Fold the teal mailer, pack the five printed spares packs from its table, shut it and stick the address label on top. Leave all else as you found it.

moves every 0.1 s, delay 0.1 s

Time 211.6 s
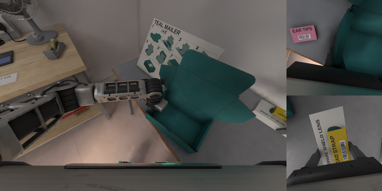C556 R635601285487598515575500566083e622496230 L514627316513598517576501435009e436570294 E500556

R501500497 L486500507500496500500 B494500477
R501500498 L486500508500496499500 B495500476
L485499508501496500500 B495501476
R500500499500501500500 L485499507500495500500 B494501476
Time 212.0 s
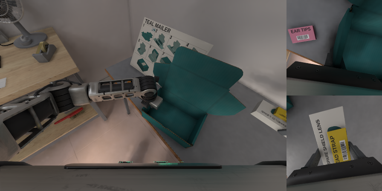C556 R636601284487598516575500566083e622496229 L509627319513598517580500440009e431570294 E500556

L483500507500495500500 B494500475
R501500499 L484500506500495500500 B494500475
L485500507500495500500 B494500476
L484500507500495500500 B494500476
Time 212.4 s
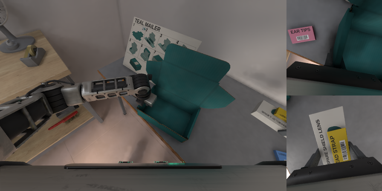C556 R636601283487598516576500565083e622496229 L502627322511598518584501446009e426570293 E500556

L483500506500495500500e486495498 B494500476
L483500505500496500500 B494500477
R499500501 L483499505501496500500 B494500478
L484500504501495500500 B495500478
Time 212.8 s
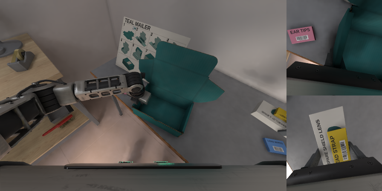C556 R636602283487598516576500565083e622496229 L495628325510598519588501452009e421569292 E500556

R499499501 L484500504500495500500 B495500479
R499499502500499500500 L484500504500496500500 B495500480
R499500503 L485500503500496500500 B496500482
R499500502 L486500502500496500500 B496500483
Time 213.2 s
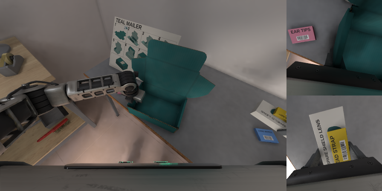C556 R636601284487598516576500565083e622496230 L488628326508598520591501458009e416568290 E500556

R498500503 L487500503500496500500 B496500484
R498500503500499500500 L488500502501497500500 B496500486
R498500503 L489500501501497500500 B497500487
R499500504 L489500501500497500500 B498500489
